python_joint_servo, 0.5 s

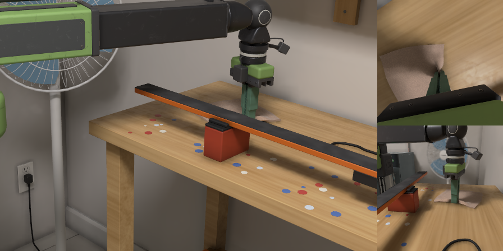R joints -72 286 0 -90 -4, 302 766 856, 0 1 -100, 97 -25 0, 4. Torso joints 611. Camera 1150 -419 1401, -61 70 -37, 74 67 4
arm.servo_j([-1.253, 0.286, 0.001, -1.566, -0.062])
arm.gripper.move(0.004)
torso.move(0.611)

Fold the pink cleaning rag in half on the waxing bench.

arm.servo_j([-1.345, 0.284, -0.262, -1.573, 0.030])
arm.gripper.move(0.000)
